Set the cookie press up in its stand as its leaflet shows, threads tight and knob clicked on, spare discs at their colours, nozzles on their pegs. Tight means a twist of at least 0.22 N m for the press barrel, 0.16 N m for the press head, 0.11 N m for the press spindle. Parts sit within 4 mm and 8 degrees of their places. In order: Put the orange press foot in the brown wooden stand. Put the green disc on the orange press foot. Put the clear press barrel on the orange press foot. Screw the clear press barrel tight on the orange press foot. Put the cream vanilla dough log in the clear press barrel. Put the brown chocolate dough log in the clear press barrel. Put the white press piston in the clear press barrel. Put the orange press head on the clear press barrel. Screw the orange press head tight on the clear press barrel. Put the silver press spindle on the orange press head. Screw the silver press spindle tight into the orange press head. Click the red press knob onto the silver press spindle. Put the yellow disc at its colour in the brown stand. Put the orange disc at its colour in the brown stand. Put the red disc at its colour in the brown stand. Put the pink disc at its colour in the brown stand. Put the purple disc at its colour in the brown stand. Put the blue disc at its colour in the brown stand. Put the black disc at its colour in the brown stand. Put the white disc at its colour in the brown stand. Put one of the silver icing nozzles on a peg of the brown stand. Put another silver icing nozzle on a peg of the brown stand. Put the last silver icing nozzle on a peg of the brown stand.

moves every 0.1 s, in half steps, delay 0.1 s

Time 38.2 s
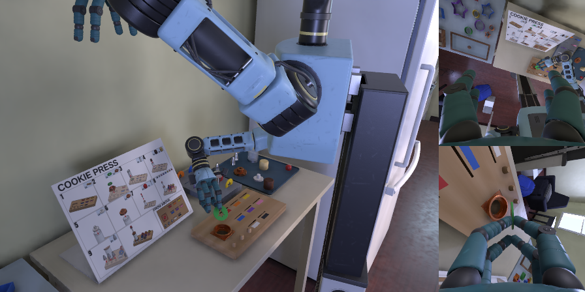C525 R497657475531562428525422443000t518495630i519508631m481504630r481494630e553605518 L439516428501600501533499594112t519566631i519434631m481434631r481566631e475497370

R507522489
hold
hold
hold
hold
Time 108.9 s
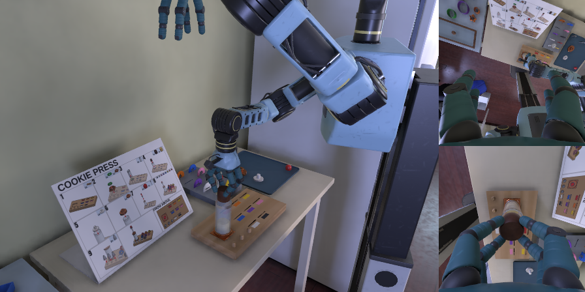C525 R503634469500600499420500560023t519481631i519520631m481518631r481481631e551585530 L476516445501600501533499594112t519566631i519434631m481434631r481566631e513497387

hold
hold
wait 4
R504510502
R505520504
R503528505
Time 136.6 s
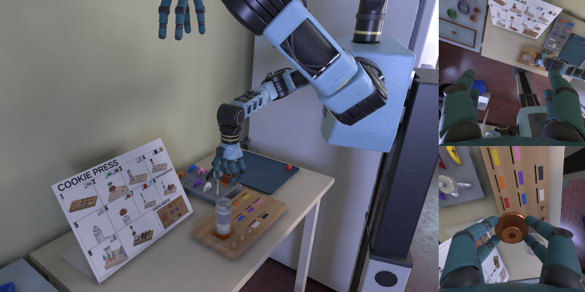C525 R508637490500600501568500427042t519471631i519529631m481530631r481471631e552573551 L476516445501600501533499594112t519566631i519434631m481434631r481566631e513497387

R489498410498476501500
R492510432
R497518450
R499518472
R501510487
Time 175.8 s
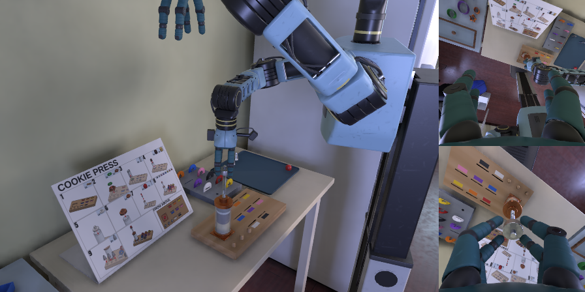C525 R504617470500600500503500400026t519479631i519521631m481521631r481479631e539559538 L476516445501600501533499594112t519566631i519434631m481434631r481566631e513497387

R503498501500366500500
R504498502500370500500e496480500
R504498502500388500500
R504500502500410500500
R504500502500444500500
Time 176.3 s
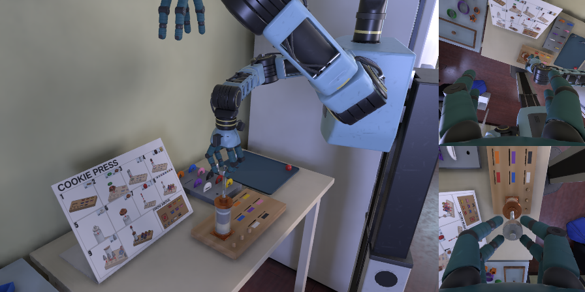C525 R504617471500600500585500447026t519479631i519521631m481521631r481479631e538555538 L476516445501600501533499594112t519566631i519434631m481434631r481566631e513497387

hold
hold
hold
hold
Rt500505500i500494500m500494500r500505500
hold
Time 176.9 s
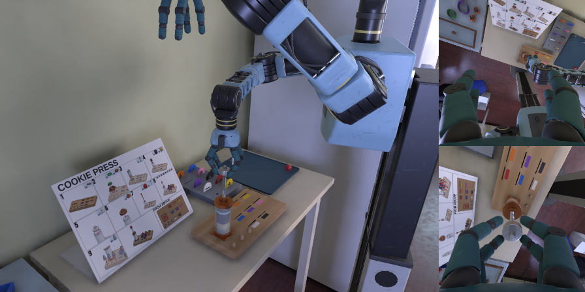C525 R504617471500600500595500469026t519479631i519521631m481521631r481479631e538554538 L476516445501600501533499594112t519566631i519434631m481434631r481566631e513497387

Rt500505500i500494500r500505500
Rt500505500i500494500m500499500r500505500
Rt500505500i500494500r500501500
Rt500505500i500494500
Rt500505500i500494500r500499500
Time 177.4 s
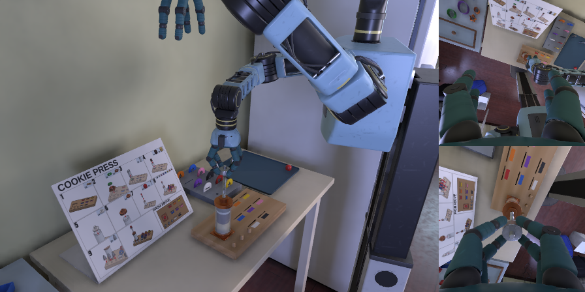C525 R504617471500600500595500469011t519486631i519513631m481518632r481483631e538554538 L476516445501600501533499594112t519566631i519434631m481434631r481566631e513497387

Rt500505500i500494500
R503498501500514500500t500506499i500493499
R503498501500536500500t500506500
R503498501500568500500t500503498i500493497m500494498r500506498
R501500502500600500500t500505497i500490495m500488496r500511496
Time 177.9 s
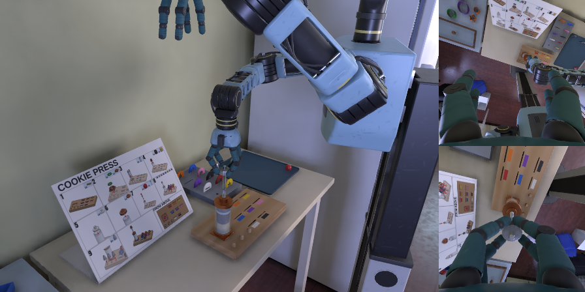C525 R504617471500600501592500461000t519492631i519508632m481518632r481482632e538555538 L476516445501600501533499594112t519566631i519434631m481434631r481566631e513497387

R501498502501622502500t500507495i500486492m500484494r500515494e503510501
R501498502501630502500i500487493
R503498501500632500500t500506497
R504498500498634501500
R503498501500634500500
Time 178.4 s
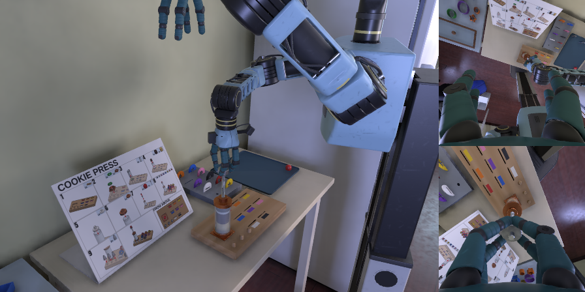C525 R504617471500600501530501405000t519494630i519506631m481516631r481483631e539558538 L476516445501600501533499594112t519566631i519434631m481434631r481566631e513497387

R506498501500634500500e504516500
R504500502500634500500
R504500502500634500500
R501498502500634500500
R501498502501634502500
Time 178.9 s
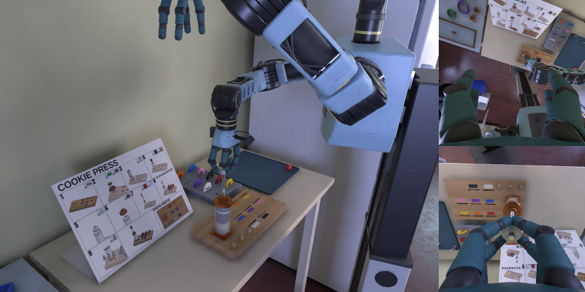C525 R504617470501600500434501425000t519494630i519506631m481516631r481483631e540562538 L476516445501600501533499594112t519566631i519434631m481434631r481566631e513497387

R504498502501634502500e507518496
R504500502501632502500
R504500502500632500500
R504500502500634500500
R503500501501634502500
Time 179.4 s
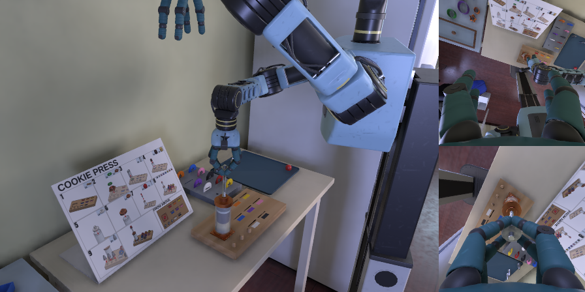C525 R503617470501600500401501517000t519494630i519505631m481516631r481483631e542567537 L476516445501600501533499594112t519566631i519434631m481434631r481566631e513497387

R503500501501634502500e508524490
R503500501501634502500
R503498501500634500500
R503498501500622500500
R504498502500602500500
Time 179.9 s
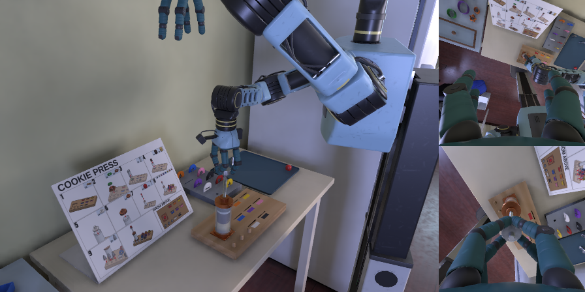C525 R503618470500600500463501593000t519494630i519505631m481516631r481484631e544573534 L476516445501600501533499594112t519566631i519434631m481434631r481566631e513497387

R504498502501572502500
R504496502501540502500
hold
Rt500504499i500492496m500490497r500510497
hold
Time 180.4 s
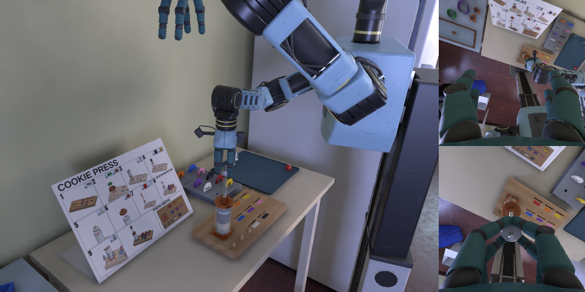C525 R503618471500600500514500599000t519494630i519505631m481516631r481484631e546577533 L476516445501600501533499594112t519566631i519434631m481434631r481566631e513497387

hold
hold
Rm500490496
R504496500
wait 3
R503494501t499504498
R503494501500496500500t499499499i500497497m500494497r500507497
R503496501500474500500t499491500i500507500m500500499r500501499e493486504
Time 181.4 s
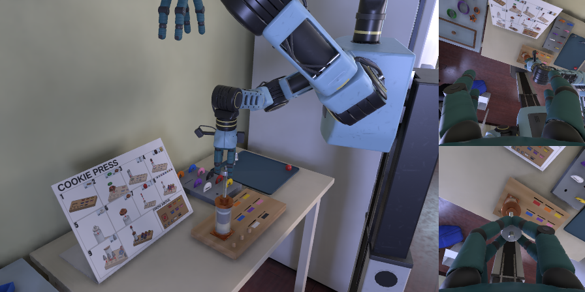C525 R503617471500600500513500599000t519493630i519506631m481516631r481483631e546577532 L476516445501600501533499594112t519566631i519434631m481434631r481566631e513497387

R503498501500448500500t500486501i500514501m500504500r500496500
R503498501500414500500t500486501i500515501m500505500r500496500
R504500502500388500500i500514500m500505500r500496500
R504500502500374500500t500497500i500507500m500503500r500498500
R502500503500368500500i500502500m500501500e486468516
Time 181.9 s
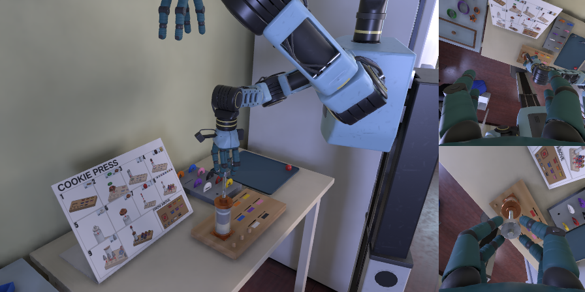C525 R503617470500600500459500591027t519478631i519521631m481521631r481479631e544574534 L476516445501600501533499594112t519566631i519434631m481434631r481566631e513497387

R504500502500368500500t500501500i500499500
R504500502499368498500
R503498501499368498500
R501498502499366498500
R501498502500366500500e491472508
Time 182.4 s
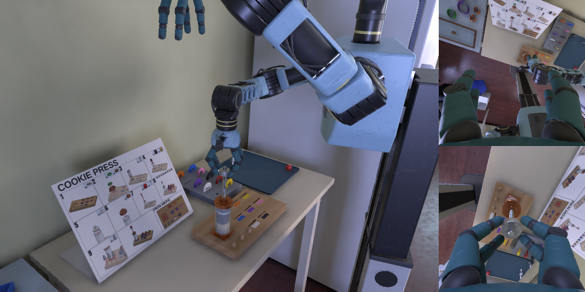C525 R503617470500600500401500514027t519479631i519522631m481522631r481479631e542567537 L476516445501600501533499594112t519566631i519434631m481434631r481566631e513497387

R501498502500366500500
R504498502500366500500
R506498501499366498500
R504496502500368500500
R504498500500368500500e493474504
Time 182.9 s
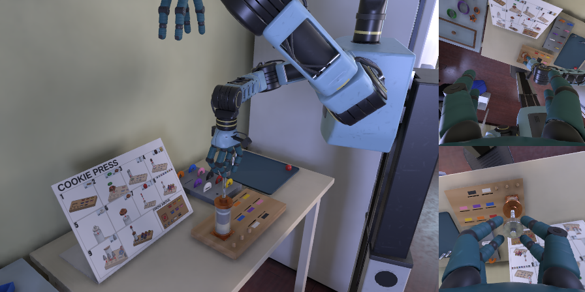C525 R504617470501600500437501422027t519479631i519522631m481522631r481479631e540562538 L476516445501600501533499594112t519566631i519434631m481434631r481566631e513497387

R503498501500368500500
R503498501500366500500
R501498502500366500500
R503498501500366500500
R503498501500366500500
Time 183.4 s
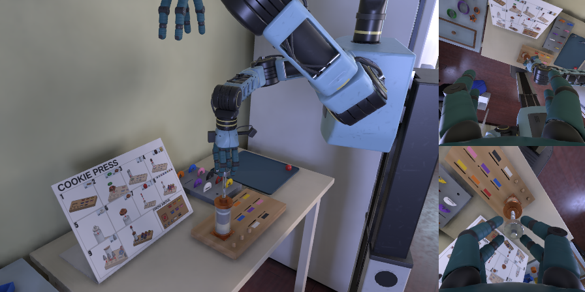C525 R504617471500600500533500406027t519479631i519522631m481522631r481479631e539558539 L476516445501600501533499594112t519566631i519434631m481434631r481566631e513497387

R503498501500370500500
R504500502500388500500e496480500
R504498502500412500500
R503498501500446500500
R503498501500474500500
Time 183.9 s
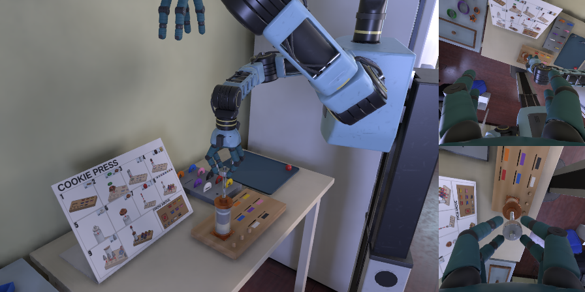C525 R504617471500600500593500463027t519479631i519522631m481522631r481479631e538554539 L476516445501600501533499594112t519566631i519434631m481434631r481566631e513497387

hold
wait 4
R501500502
R501502502
hold
hold
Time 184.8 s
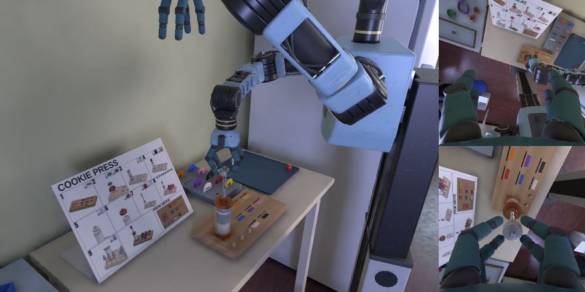C525 R504617471500600500595500469027t519479631i519522631m481522631r481479631e538554538 L476516445501600501533499594112t519566631i519434631m481434631r481566631e513497387

hold
Rt500504500i500495500m500495500r500505500
hold
Rt500504500i500495500m500495500r500505500
Rt500504500i500495500r500505500
Rt500504500i500495500m500500499r500505500
Rt500504500i500495500r500501500
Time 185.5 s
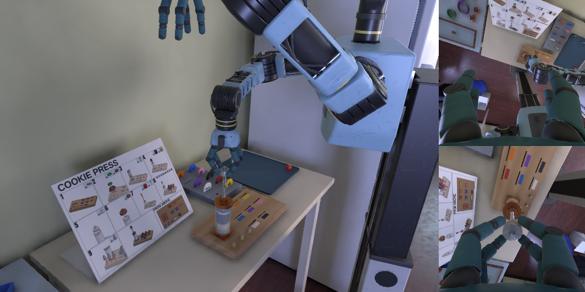C525 R504617471500600500595500469017t519484631i519516631m481518632r481483631e538554538 L476516445501600501533499594112t519566631i519434631m481434631r481566631e513497387

Rt500504500i500495500r500499499
Rt500504500i500495500
Rt500504500i500495500m500501500
R504498502t500505500i500494499
R504498502500504500500t500505500i500494499
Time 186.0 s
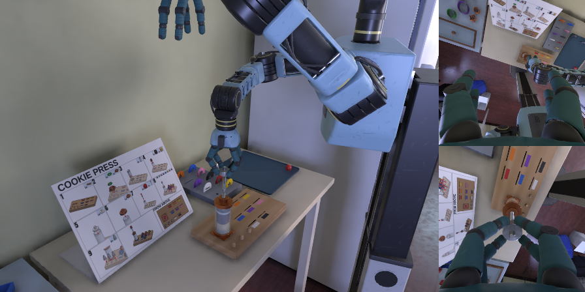C525 R504617471500600500595500469005t519490631i519511632m481519631r481483631e538554538 L476516445501600501533499594112t519566631i519434631m481434631r481566631e513497387

R504498502500524500500t500505500i500494499
R503498501500552500500t500501499i500496498m500497499r500503499
R503500501501586502500t500504498i500492496m500492498r500508498
R503500501501612502500t500506496i500488494m500487496r500513496
R504500500500626500500t500507496i500488494m500487496r500512496
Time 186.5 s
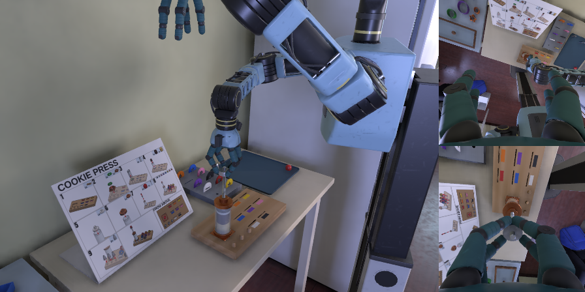C525 R504617471500600500583500444000t519493631i519507631m481519631r481484630e538555539 L476516445501600501533499594112t519566631i519434631m481434631r481566631e513497387

R504500500500632500500
R503500501500632500500e503516498
R503500501500634500500
R501502502500634500500
R503502501500634500500
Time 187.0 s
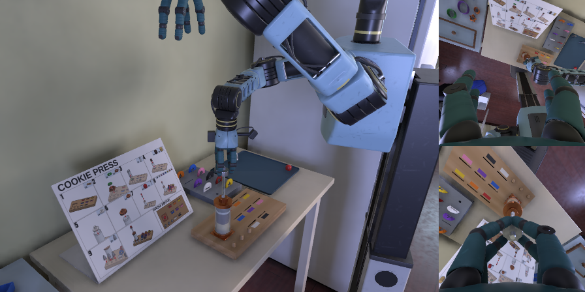C525 R504618470500600501500501400000t519494630i519506630m481518630r481485630e539559538 L476516445501600501533499594112t519566631i519434631m481434631r481566631e513497387

R501502502500634500500
R502500503500634500500e506518499
R502500503500634500500
R502500503501634502500
R502500503501632502500
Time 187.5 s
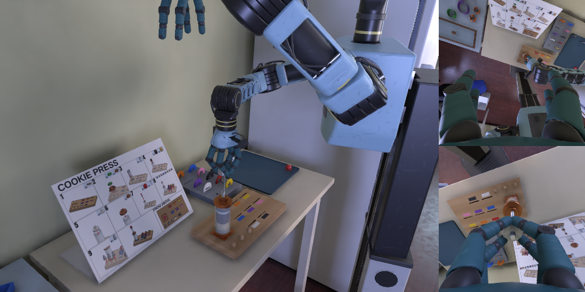C525 R504618470501600500414501448000t519494630i519506630m481518630r481485630e540563537 L476516445501600501533499594112t519566631i519434631m481434631r481566631e513497387

R503500501501632502500
R503500501498634501500e508522495
R503502501498634501500
R504502502500634500500
R504502502501634502500
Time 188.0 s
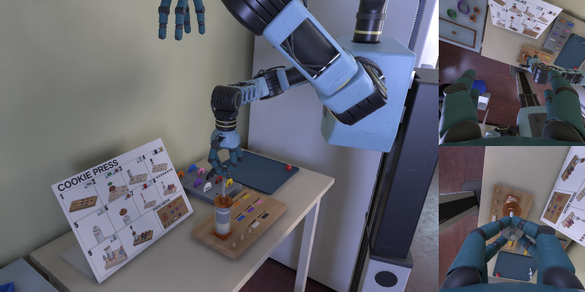C525 R503618470501600499411501546000t519494630i519506630m481518630r481485630e542569536 L476516445501600501533499594112t519566631i519434631m481434631r481566631e513497387

R504502502501634502500
R504502502501630502500e511526488
R504502502500612500500
R502502503500590500500
R502502503500554500500
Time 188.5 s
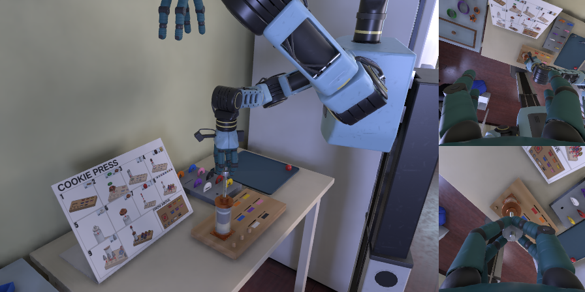C525 R503618470500600499489501599000t519494630i519506630m481518630r481485630e545575534 L476516445501600501533499594112t519566631i519434631m481434631r481566631e513497387

R502502503501526502500
hold
hold
hold
R503500501i500490495
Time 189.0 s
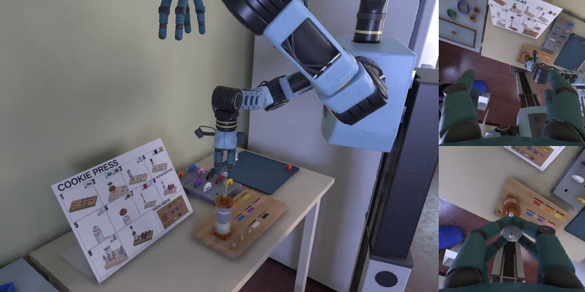C525 R503618471500600500514501599000t519494630i519506630m481518630r481485630e546577533 L476516445501600501533499594112t519566631i519434631m481434631r481566631e513497387

R503500501500494500500t500501499i500496497m500492497r500506497
R501500502500474500500t500492501i500507500m500499500r500499500
R501500502500446500500t500486502i500514501m500503501r500494501
R502500503500414500500t500487501i500516501m500504501r500494501
R504500502500388500500i500516502m500504501r500495501e485470514
R503500501500374500500t500496500i500507500m500502500r500497500
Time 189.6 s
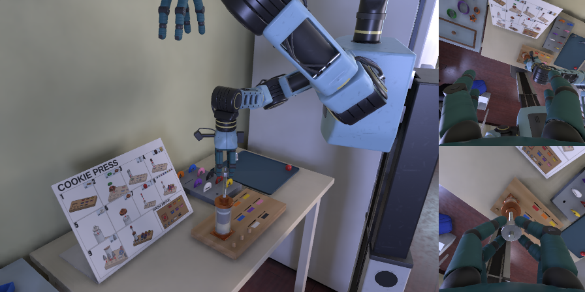C525 R503618471500600500486500599017t519482631i519515631m481519631r481480631e545575534 L476516445501600501533499594112t519566631i519434631m481434631r481566631e513497387

R503500501500368500500i500502500r500499500
R503498501500366500500i500499500
R504498500498366501500r500501500
R504496500499366498500i500499500e489470509
R504498500499366498500
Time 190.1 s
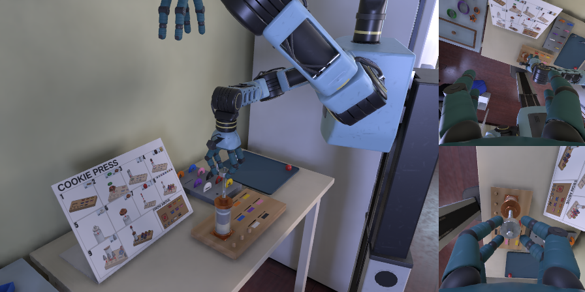C525 R503618470500600500410500543027t519479631i519522631m481521631r481478631e542569536 L476516445501600501533499594112t519566631i519434631m481434631r481566631e513497387

R503498501500366500500
R504498502500368500500
R504498502500368500500
R504500502499366498500e491476501
R503500501500366500500
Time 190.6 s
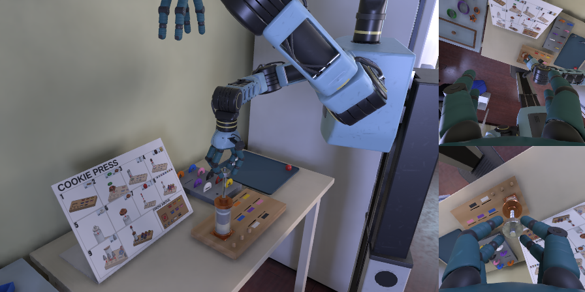C525 R504618470500600500416500445027t519479631i519522631m481521631r481479631e540563538 L476516445501600501533499594112t519566631i519434631m481434631r481566631e513497387

R503500501500366500500
R500498500500368500500
R501498502500368500500
R501498502500366500500e493478500
R504500502500366500500
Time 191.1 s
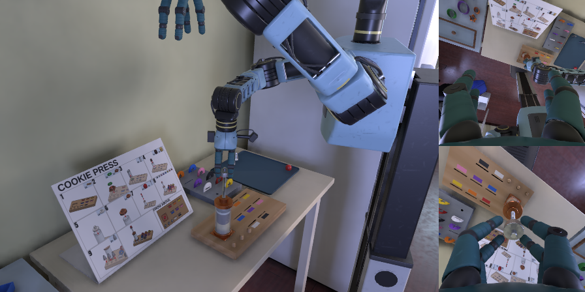C525 R504618470500600500503500400027t519479631i519522631m481521631r481479631e539559538 L476516445501600501533499594112t519566631i519434631m481434631r481566631e513497387

R503500501500366500500
R503500501500370500500
R503498501500388500500
R503498501500410500500
R503498501500444500500
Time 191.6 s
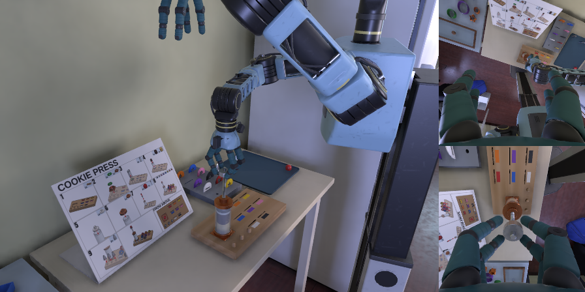C525 R504618471500600500585500447027t519479631i519522631m481521631r481479631e538555538 L476516445501600501533499594112t519566631i519434631m481434631r481566631e513497387

hold
hold
hold
hold
Rt500505500i500495500m500495500r500505500
hold
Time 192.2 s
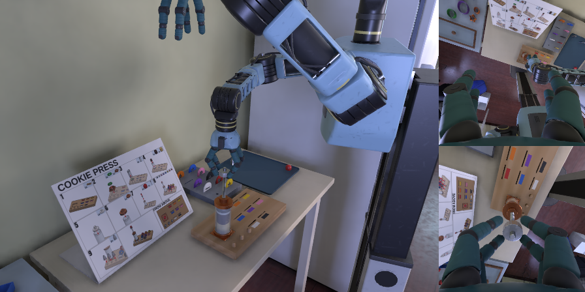C525 R504618471500600500595500470027t519479631i519522631m481521631r481479631e538555538 L476516445501600501533499594112t519566631i519434631m481434631r481566631e513497387

Rt500505500i500495500m500495500r500505500
Rt500505500i500495500m500499500r500505500
Rt500505500i500495500m500501500r500505500
Rt500505500i500495500r500500499
Rt500505500i500495500r500499500
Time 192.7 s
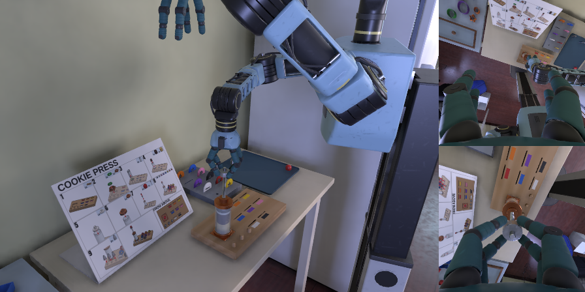C525 R504618471500600500595500469013t519486631i519515631m481519632r481484632e538555538 L476516445501600501533499594112t519566631i519434631m481434631r481566631e513497387

Rt500505500i500498500
Rt500505500i500501500
Rt500501499i500498499m500498499r500502499
Rt500503498i500493498m500493498r500507498
Rt500506497i500488495m500488496r500512496
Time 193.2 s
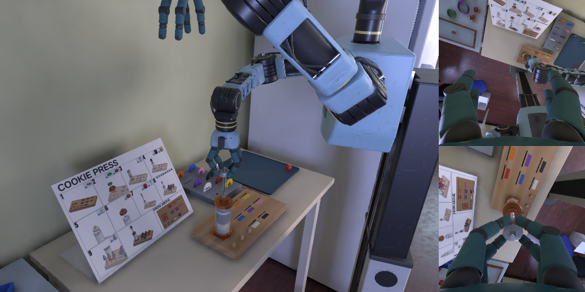C525 R504618471500600500595500469005t519491631i519513631m481519631r481483631e538555538 L476516445501600501533499594112t519566631i519434631m481434631r481566631e513497387

Rt500505498i500490496m500490497r500510497
hold
R503498501500514500500
R504498502500538500500e499498498
R504498502500570500500
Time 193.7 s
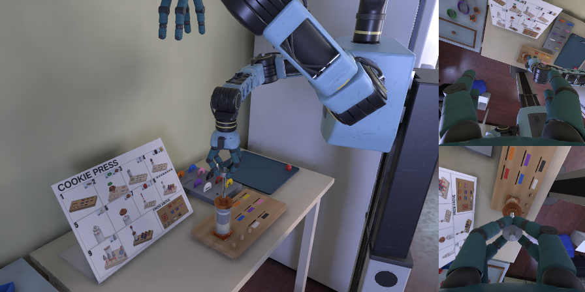C525 R504618471500600500594500465000t519494630i519508630m481517631r481485631e538555538 L476516445501600501533499594112t519566631i519434631m481434631r481566631e513497387

R504500502500600500500
R503500501500620500500
R504500502500630500500t499504498i500492496m500489496r500511496
R502500503500632500500t499505498i500490496m500488496r500512496e503516498
R502500503500634500500m500487495r500513495
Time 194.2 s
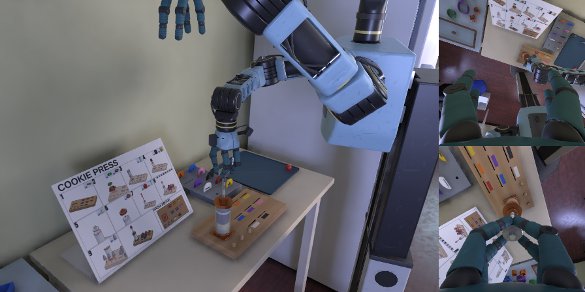C525 R504619470500600500539500408000t519494630i519508630m481517631r481485631e539557538 L476516445501600501533499594112t519566631i519434631m481434631r481566631e513497387

R501500502500634500500t500505498
R503500501500634500500
R503500501500632500500e504516495
R503500501500632500500
R503500501500634500500
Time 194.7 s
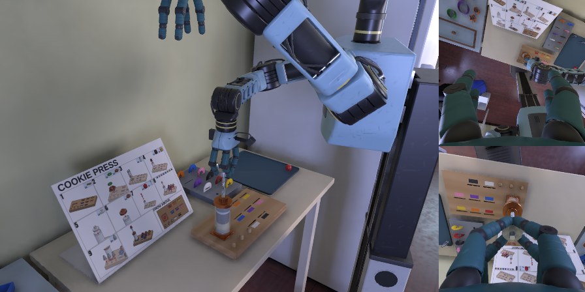C525 R504619470501600500443500418000t519494630i519508630m481517631r481485631e540561538 L476516445501600501533499594112t519566631i519434631m481434631r481566631e513497387

R504500502500634500500
R504498502500634500500
R501500502501634502500e506520494
R501500502501634502500
R503500501501634502500
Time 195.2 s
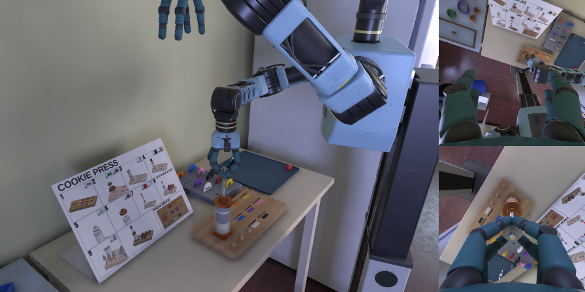C525 R503619470501600500400501506000t519494630i519508630m481517631r481485631e541566537 L476516445501600501533499594112t519566631i519434631m481434631r481566631e513497387

R504500502500634500500
R504500502500634500500
R504500502500632500500e511524491
R504500502501632502500
R503500501501622502500
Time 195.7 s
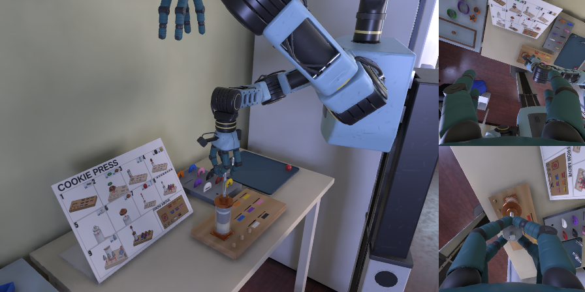C525 R503619470501600499453501588000t519494630i519507630m481517631r481485631e544572535 L476516445501600501533499594112t519566631i519434631m481434631r481566631e513497387

R503500501501604502500
R501500502500572500500
R502500503500540500500
hold
Rt499502499i500494498m500492498r500508497
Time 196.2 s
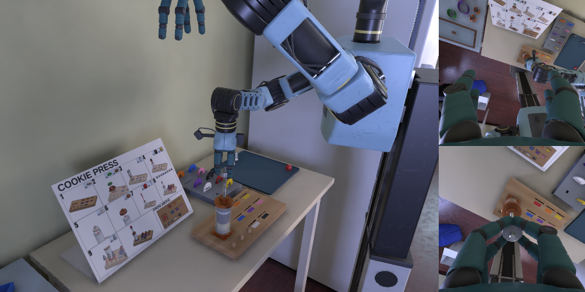C525 R503619471500600499513501599000t519494630i519507630m481517631r481485631e546577533 L476516445501600501533499594112t519566631i519434631m481434631r481566631e513497387

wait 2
Rt500501499i500496498m500493497r500507497
R503498501501494502500t500495500i500503499m500497498r500502498
R503500501501474502500t500488501i500511501m500503500r500497500
R503500501500446500500t500486501i500513501m500504500r500495500e491482508
R504500502500412500500t500487502i500514502m500505501r500495501
